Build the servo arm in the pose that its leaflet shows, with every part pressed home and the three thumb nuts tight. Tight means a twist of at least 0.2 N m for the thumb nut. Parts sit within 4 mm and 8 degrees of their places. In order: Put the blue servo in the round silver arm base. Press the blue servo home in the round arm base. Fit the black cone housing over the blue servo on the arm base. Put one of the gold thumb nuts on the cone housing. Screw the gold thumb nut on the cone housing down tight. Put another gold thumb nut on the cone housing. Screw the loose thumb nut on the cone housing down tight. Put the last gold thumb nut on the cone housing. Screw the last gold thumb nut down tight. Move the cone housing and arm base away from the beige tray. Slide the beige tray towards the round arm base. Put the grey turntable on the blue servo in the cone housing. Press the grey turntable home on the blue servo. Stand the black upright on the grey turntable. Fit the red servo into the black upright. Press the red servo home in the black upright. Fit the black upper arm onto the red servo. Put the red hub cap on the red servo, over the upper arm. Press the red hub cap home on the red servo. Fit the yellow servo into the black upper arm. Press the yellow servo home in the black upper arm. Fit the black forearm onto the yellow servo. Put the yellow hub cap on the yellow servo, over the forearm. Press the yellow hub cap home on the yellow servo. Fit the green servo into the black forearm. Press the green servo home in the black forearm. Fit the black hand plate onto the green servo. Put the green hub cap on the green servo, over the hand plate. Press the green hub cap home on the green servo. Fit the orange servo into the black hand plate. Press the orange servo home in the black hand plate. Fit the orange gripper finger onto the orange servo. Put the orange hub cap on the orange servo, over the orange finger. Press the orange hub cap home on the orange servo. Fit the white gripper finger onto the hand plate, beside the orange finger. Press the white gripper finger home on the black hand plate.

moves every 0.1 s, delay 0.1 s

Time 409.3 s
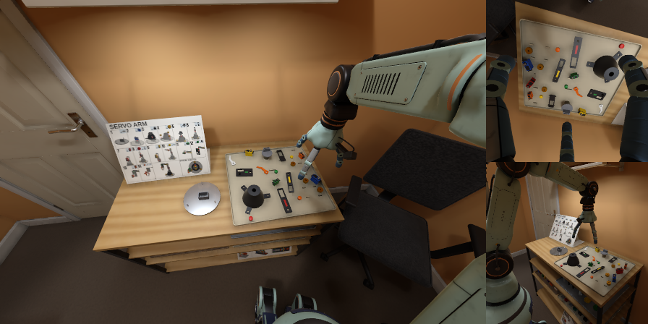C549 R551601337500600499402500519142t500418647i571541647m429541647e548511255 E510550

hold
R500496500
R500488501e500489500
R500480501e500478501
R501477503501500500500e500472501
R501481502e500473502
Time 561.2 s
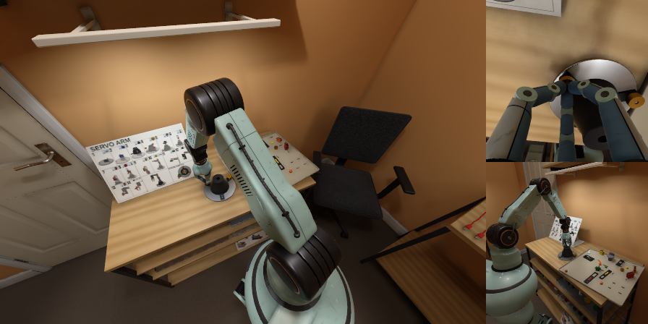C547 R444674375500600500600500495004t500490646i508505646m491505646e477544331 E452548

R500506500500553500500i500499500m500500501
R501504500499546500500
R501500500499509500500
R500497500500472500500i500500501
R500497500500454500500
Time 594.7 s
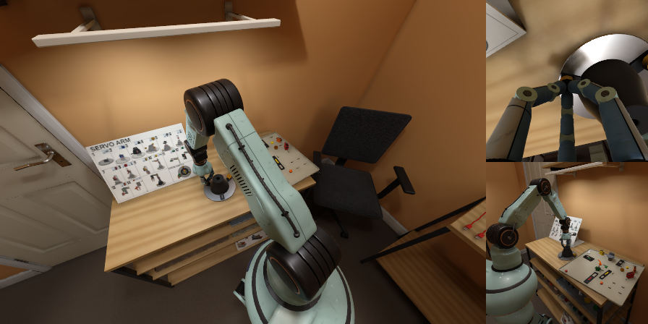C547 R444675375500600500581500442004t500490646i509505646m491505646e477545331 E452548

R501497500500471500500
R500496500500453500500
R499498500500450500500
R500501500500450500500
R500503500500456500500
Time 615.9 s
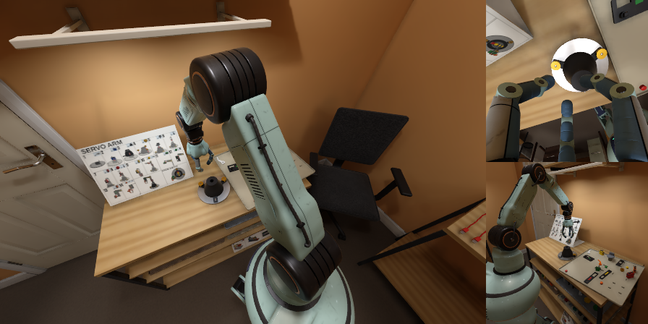C547 R445644375499600500586500448039t500472647i524514647m476514647e486528319 E452548

hold
hold
hold
hold
hold
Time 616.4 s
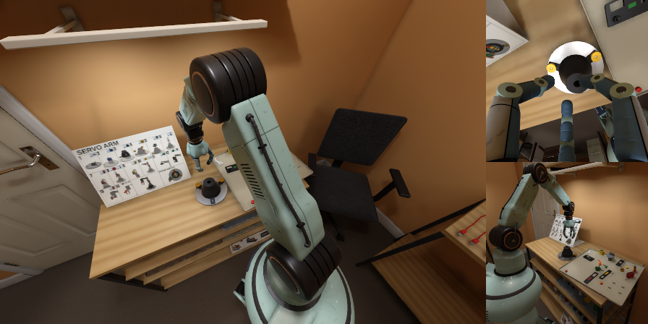C547 R445644375500600500586500448039t500472647i524514647m476514647e487528320 E452548

hold
hold
R505501503500499500500
R511503508500497500500
R520506515500495500500
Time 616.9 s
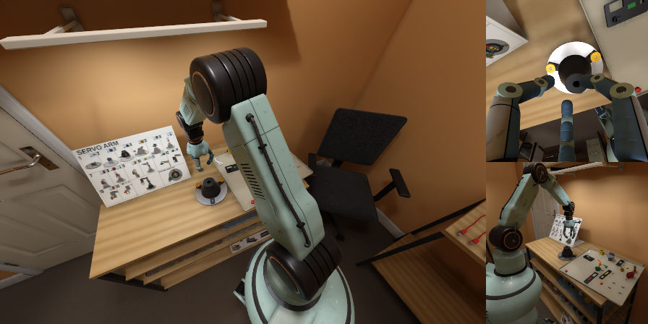C547 R446644376500600500586500449039t500472647i524514647m476514647e487528320 E452548

R528508521500494500500
R535509525500492500500
R540511529500491500500
R542512530500491499500
R542511530501491499500
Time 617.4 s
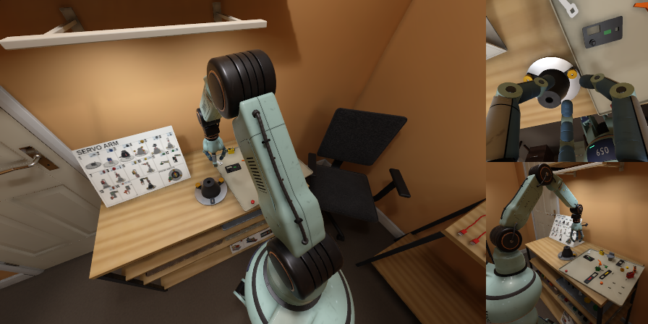C547 R462648387499600499592500460039t500472647i524514647m476514647e493531327 E452548

R541511530501490500500
R540511529501490500500
R541512529500491499500
R541511529500491499500
R541511530501491499500
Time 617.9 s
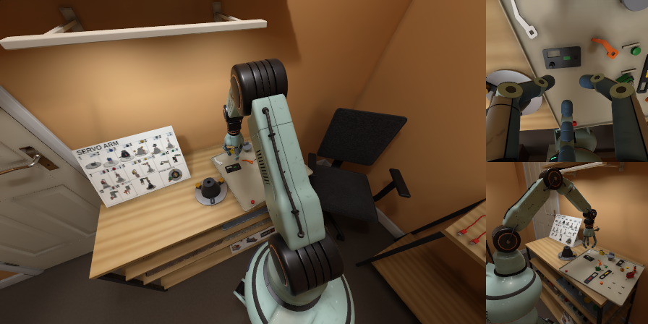C547 R485655403499600499597500478039t500472647i524514647m476514647e502538338 E452548

R541511530501491500500
R541512529501490500500
R540511529501491499500
R541511529500491499500
R541511529500491500500
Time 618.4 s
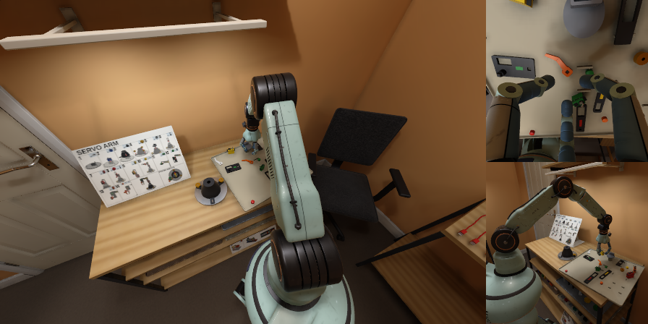C547 R507661420500600500600500495039t500472647i524514647m476514647e513548349 E452548

R541512529501491500500
R541512529501490499500
R536510526501491499500
R531508523501493500500
R523506517501495500500
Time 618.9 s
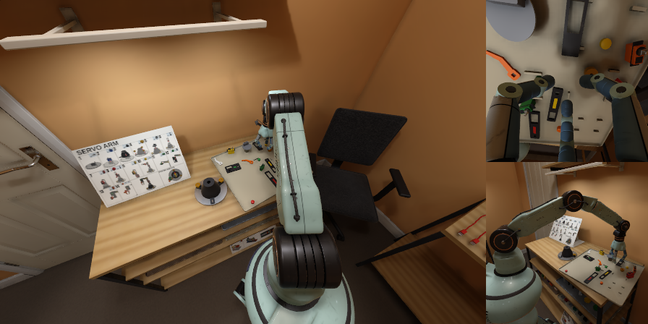C547 R529667435500600499599500513039t500472647i524514647m476514647e525564358 E452548

R514504510500497499500
R506502504
R502501501
R501500500501500500500
R500500500
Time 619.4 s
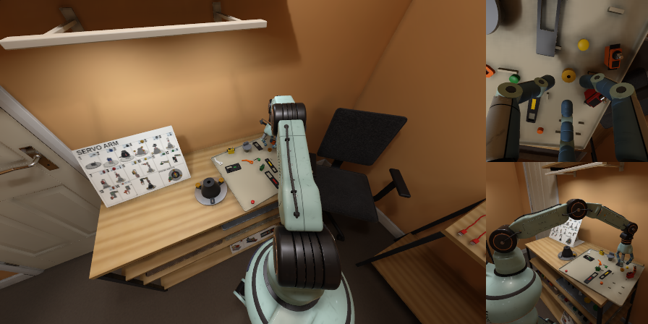C547 R536669440500600499598500518039t500472647i524514647m476514647e529572361 E452548

hold
hold
hold
R501504500
R501510501500499500500
R501516501
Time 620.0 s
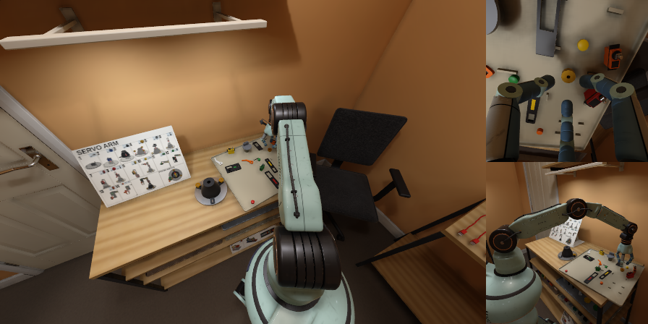C547 R536669440500600500598500518039t500472647i524514647m476514647e529572361 E452548

R501519501500499501500
R501519501500499501500
R501519500500499500500
R500513500
R500508500
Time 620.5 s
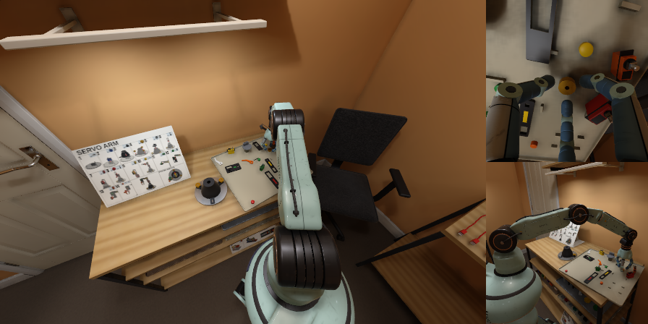C547 R537679441500600500598501520039t500472647i524514647m476514647e530579363 E452548

hold
hold
hold
Rt500506500i495497500m505497500
hold
Rt500506500i495497500m505497500
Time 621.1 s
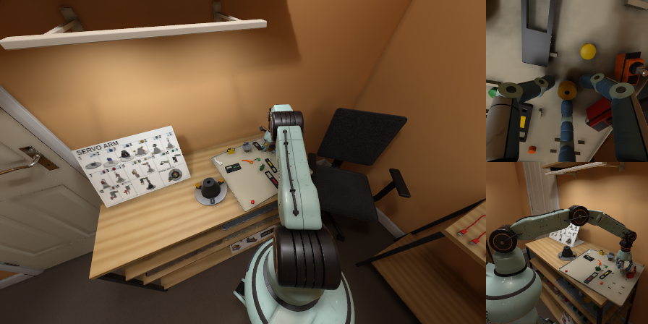C547 R537681441500600500598500521037t500474647i523514647m477513647e530580363 E452548

Rt500506500i495497500m505497500
Rt500506500i495497500m505497500
Rt500506500i495497500m505497500
Rt500503498i497498498m503498498
Rt500506497i493496496m507495496
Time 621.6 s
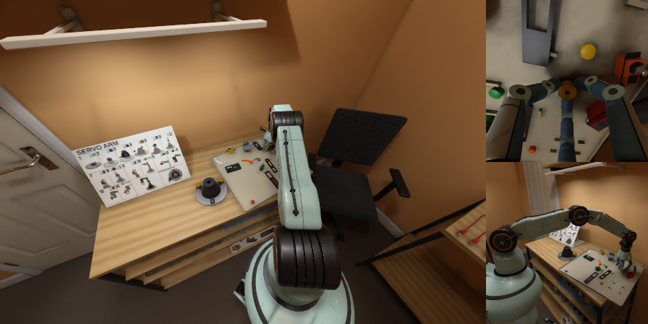C547 R537681441500600500598500521023t500482648i517510648m483510648e530580363 E452548

Rt500508496i490495495m510494495
Rt500507497i491495496
hold
hold
R500498500
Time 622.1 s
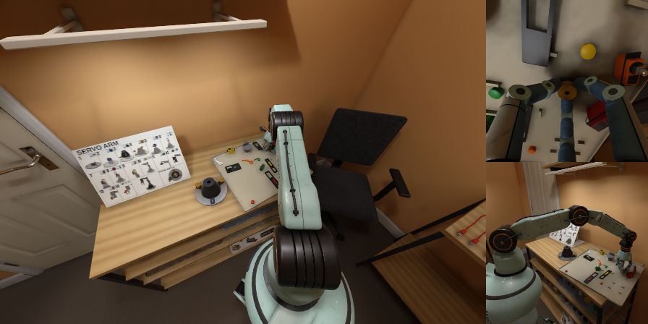C547 R537681441500600500598500521021t500482647i516510647m483510647e530580363 E452548

R500496500
R500491500
R499485499
R497480496500498500500
R493479491500496500500
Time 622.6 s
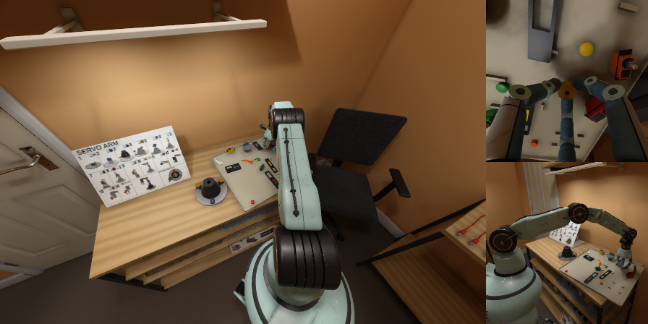C547 R537676440500600500598500521021t500482647i516510647m484510647e529577362 E452548

R485481484500492500500
R478485476499489500500
R472489469499486500500
R469491463499483500500
R467493461499482500500
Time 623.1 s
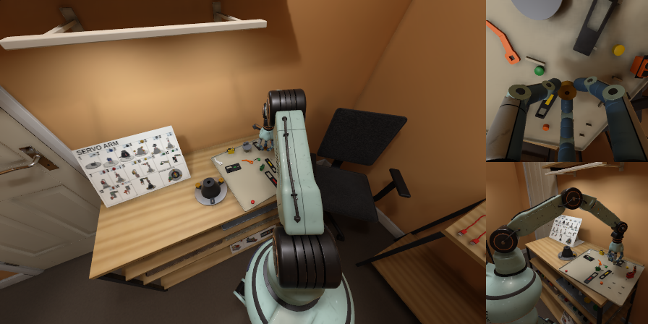C547 R526668428500600500592500540021t500482647i516510647m484510647e524560356 E452548

R467494462500483500500
R467494462499483500500
R467493462499482500500
R467493462499482500500
R467493462499483500500
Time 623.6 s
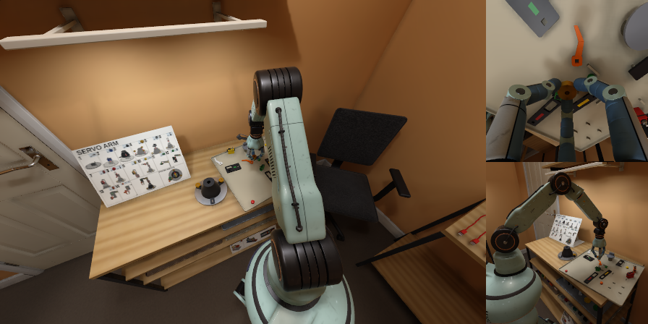C547 R508664407500600500573500568021t500482647i516510647m484510647e513543345 E452548

R467494462499483500500
R467494462499483500500
R466493461499482500500
R466493462499482501500
R467494462499483501500
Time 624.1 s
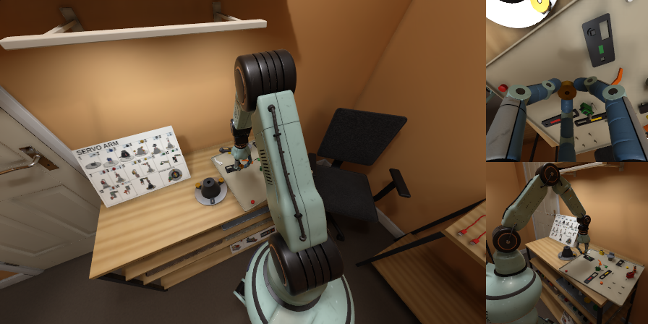C547 R489661385501600500546500589021t500482647i516510647m484510647e503532333 E452548

R468494463499483500500
R467493462499483500500
R467494462499483500500
R468494463499483500500
R468494464499483501500
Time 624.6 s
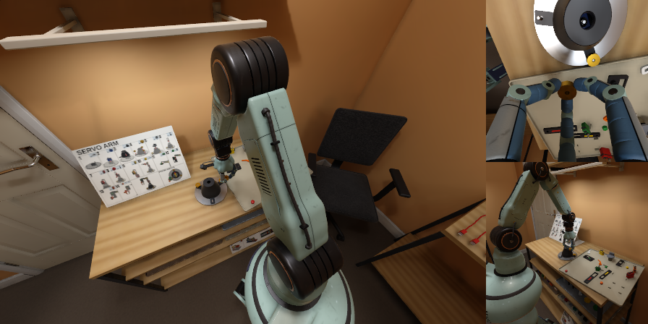C547 R471657365501600500515500599021t500482647i516510647m484510647e495525321 E452548

R470498466499483501500
R474504469499483500500
R480514477499485500500
R487522485500487501500
R494526493500489501500
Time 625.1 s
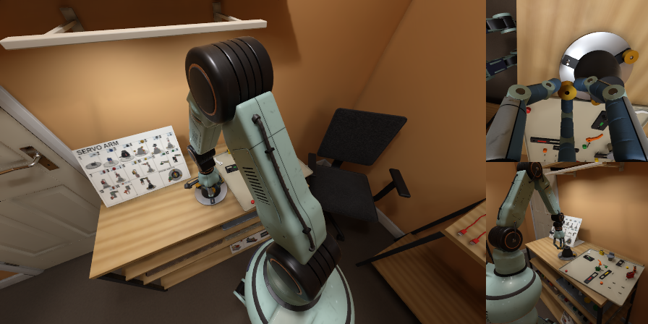C547 R458660349501600499485501599021t500482647i516510647m484510647e488524313 E452548

R499525498499493500500
R500518500
R500509500500499501500
R500503500
hold
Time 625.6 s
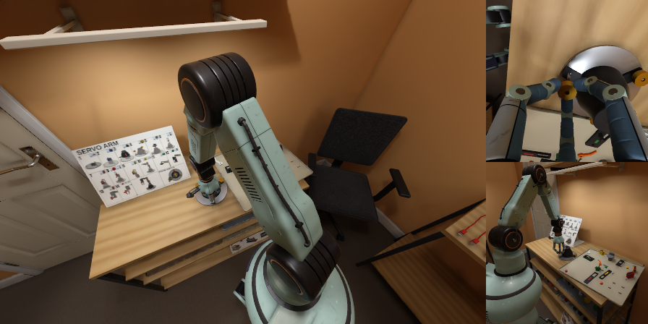C547 R457670347500600499475501597021t500482647i516510647m484510647e483530318 E452548

R500500500
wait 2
R499502500
R499504500
R498506500501500499500
R497508500
R498507500
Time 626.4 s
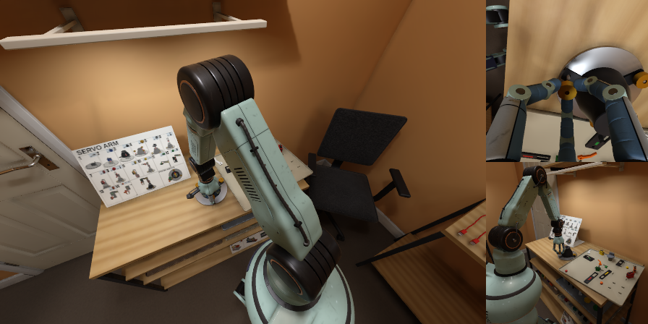C547 R456672348501600499476501597021t500482647i516510647m484510647e481531319 E452548

R499504500
R500502500
hold
hold
hold
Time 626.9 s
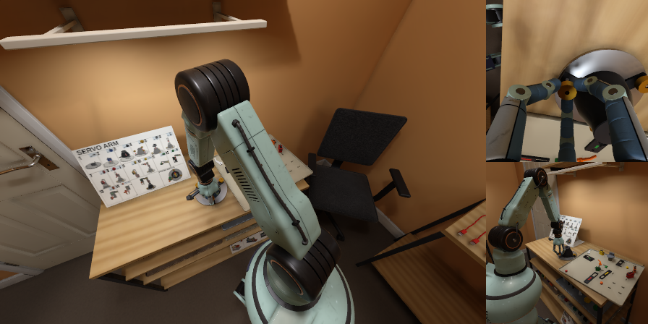C547 R456674348501600500476501597021t500482647i516510647m484510647e480533320 E452548

hold
R500501500
R500501500500500501500
R500501500
R500502500
R500503500
R500504500
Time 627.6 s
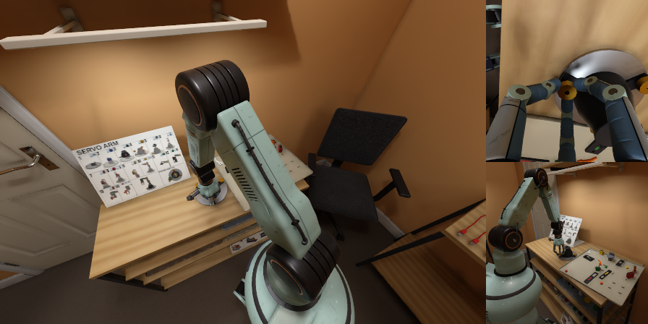C547 R456675348500600500475500597021t500482647i516510647m484510647e480533320 E452548

R500504500
R500504500
R500504500
R500503500
R500502500
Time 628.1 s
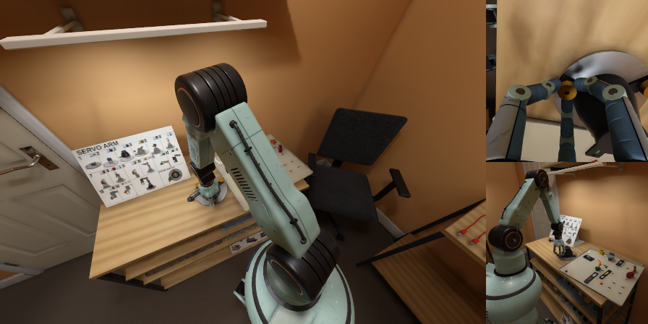C547 R456677348500600500476500597021t500482647i516510647m484510647e479535321 E452548

R500502500
Ri493495497m509494495
R500500500
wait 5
Rt500504498i495497498m506496497
R499500500t500501500i499500500m501499500
Rt500498500i502501500m499501500
Rt500496500i504502500m497502500
Rt500496500i504502500m497502500
Rt500497500
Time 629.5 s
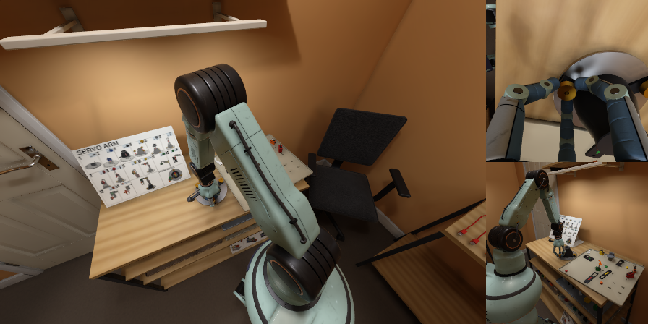C547 R455677348500600500476500597027t500479647i519511647m481511647e479535321 E452548

Ri501501500m499501500
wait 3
R500498500
R500495499
R500493499500498500500
R500492500500495500500
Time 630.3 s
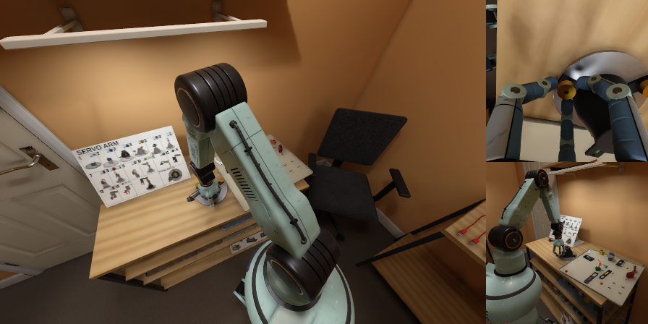C547 R455676347500600500476500597031t500477647i521512647m480512647e479534321 E452548

R500494501500491500500
R500497501500488500500
R500498500500485500500
R500499500500484500500
R501499500500484499500
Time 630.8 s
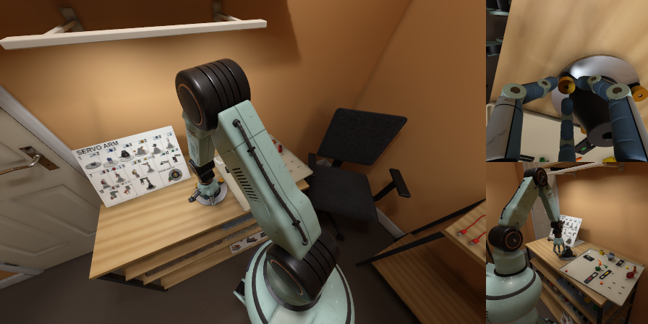C547 R455673348500600500458500591031t500477647i521512647m480512647e480532320 E452548

R501499501500485499500
R500499501500484500500
R500499500500485500500
R500499500500488500500
R500499500500491500500
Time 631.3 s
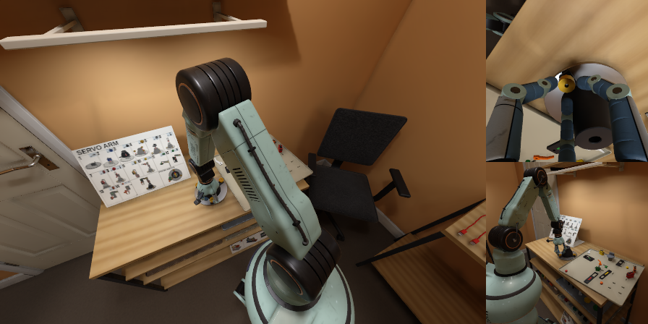C547 R456673348501600500433500574031t500477647i521512647m480512647e480532319 E452548

hold
hold
hold
Rt500506500i495497500m506498500
hold
Rt500506500i495497500m506497500
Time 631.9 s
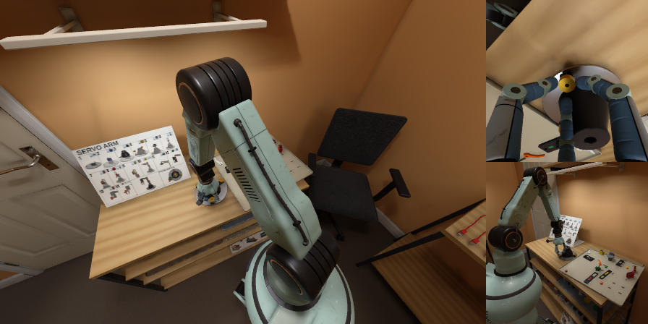C547 R456673348500600500427500569029t500478647i520512647m480511647e481532319 E452548

Rt500506499i495497499m505497499
Rt500506500i495497500m505497500
Rt500505500i495497500m505497500
Rt500503500i495497500
Rt500504498i495497497m505497497
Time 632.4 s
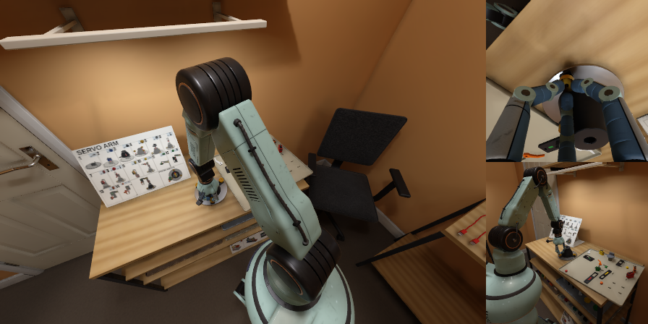C547 R456673348500600500427500569010t500488647i512507647m489507647e481532319 E452548

Rt500501500i498499500m501499500
hold
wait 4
R500501500
R500502500
R500502500
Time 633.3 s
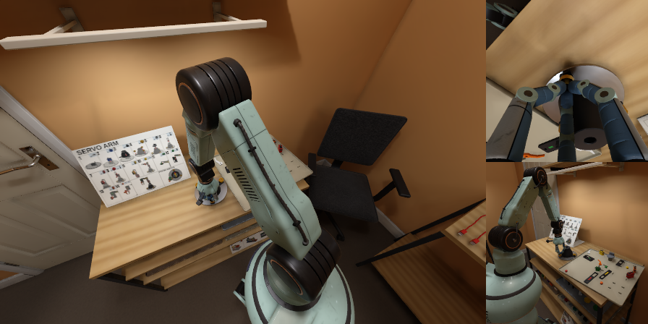C547 R456673348500600500427500569004t500490647i509505647m491505647e481532319 E452548

R500502500
R500502500
R500502500
R500502500
R500500500
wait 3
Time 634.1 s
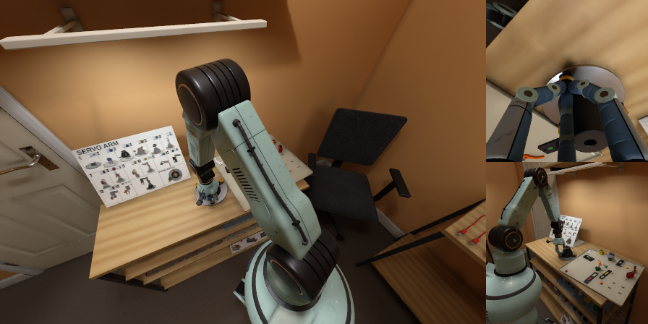C547 R456674348500600500427500569004t500490647i509505647m491505647e480533320 E452548

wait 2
R500503500500521501500
R500506500500542501500
R500507500500550500500
R500507500500552500500
R500506500500551501500i500501500
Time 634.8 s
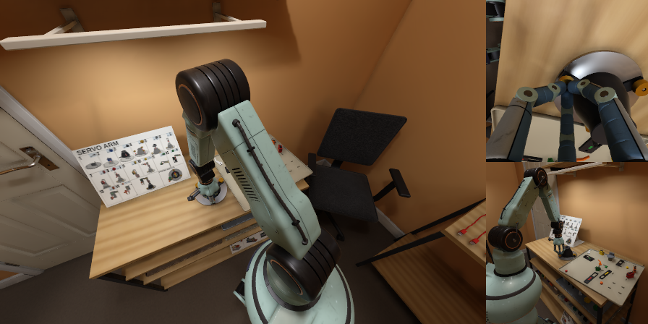C547 R455674348500600500478500598004t500490646i509505647m491505647e480533320 E452548

R500504500500543501500
R499500500500508500500
R499497500500471500500t500499500m500499500
R499496500500453500500
R500498500500450499500
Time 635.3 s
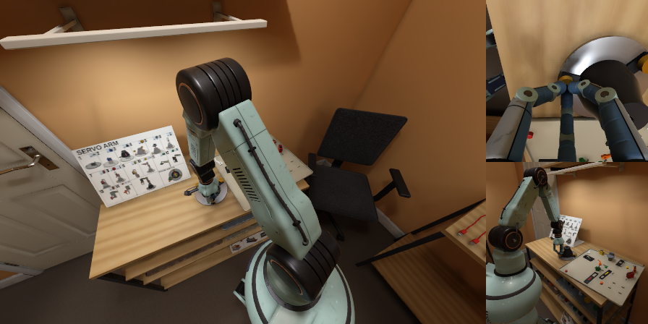C547 R456673348500600500492500600004t500490647i509505647m491505647e481532319 E452548

R500501500501450499500
R500503500500456500500
R500505500500492500500
R500507500500530500500
R500507500500547500500
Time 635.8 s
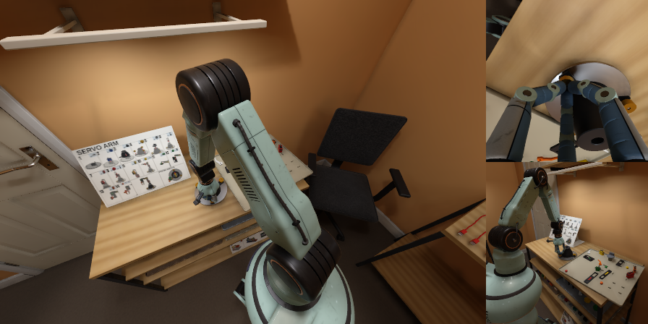C547 R455674348500600500444500583004t500490646i509505646m492505646e480533320 E452548

R500507500499551501500
R500505500499551501500t500500501
R500503500500544500500i499500500
R499500500500509500500t500503499i495497498m504497498
R499497500500471500500t500506497i491495495m509495495
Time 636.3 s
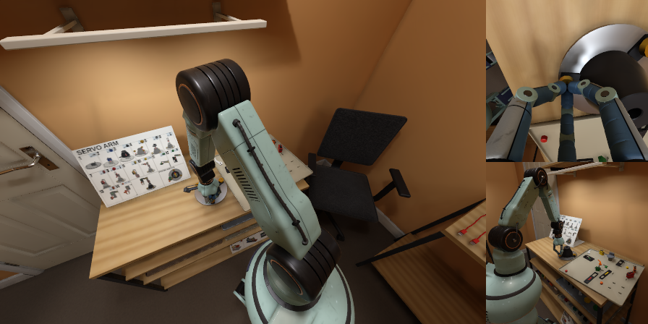C547 R456674348500600500522500598003t500491646i508505646m492505646e480533320 E452548

R500496500501454500500t500499501i501500501m499501501
R500498500501450500500t500498501
R500501500500450499500i502501501
R500503500500456499500
R500505500500492500500
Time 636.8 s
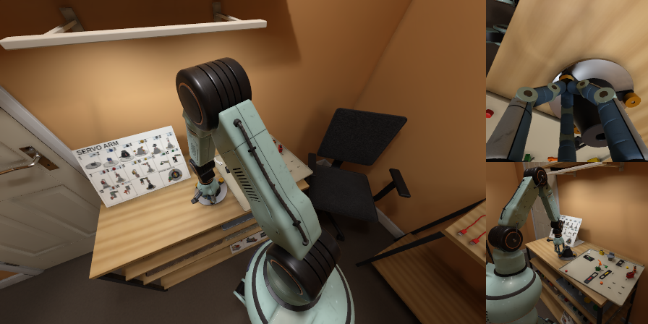C547 R456673348500600500440500580003t500490647i508504647m492505647e481532319 E452548

R500507500500530500500
R500507500500548500500
R500507500500551501500i500501500
R500506500500551501500
R499504500499544500500m499499500
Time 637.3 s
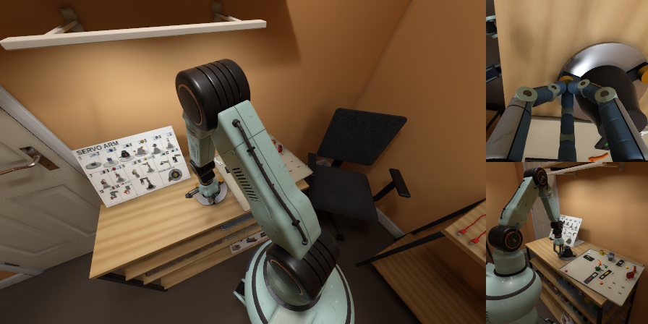C547 R456674348500600501496499600003t500490646i509505646m492506646e480533320 E452548

R499500500500510500500
R500497500500471500500
R500496500500453500500
R500497500500449500500
R500501500501449500500
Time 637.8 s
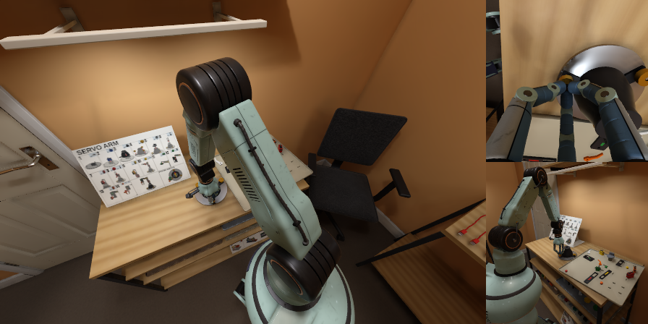C547 R456673348500600500473500596004t500490647i508505646m491505646e481532319 E452548

R500504500501457500500
R500506500500492500500
R500507500499531500500
R499507500500548500500
R499507500500551500500
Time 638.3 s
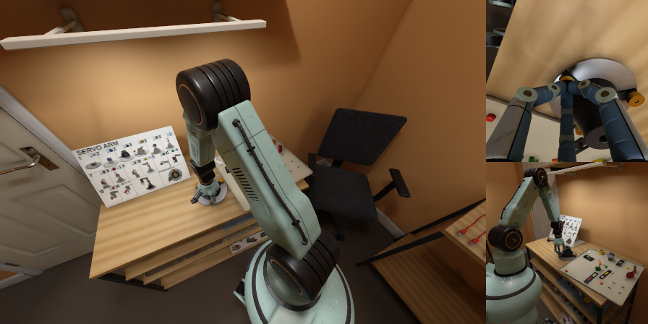C547 R455674348500600500459500591003t500490646i509505646m491505646e480533320 E452548

R499505501500552501500m500500501
R499503501500545501500
R499500501500510500500t500499501i500500501m500501501
R499497500500471500500
R500496500500454500500
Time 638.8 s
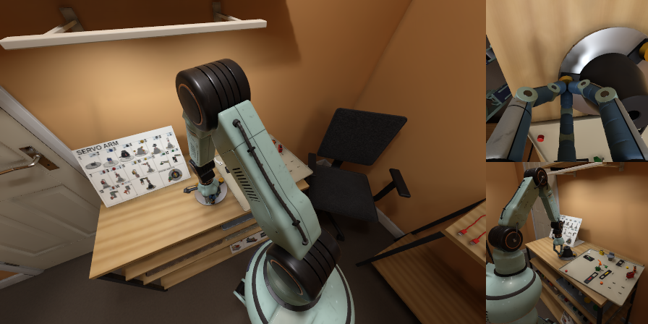C547 R456674348500600500510500600004t500490647i509505647m491505647e480533320 E452548

R501498500500450499500
R500501500501449499500
R499503500500456500500
R500506500500492500500
R500507500500530500500
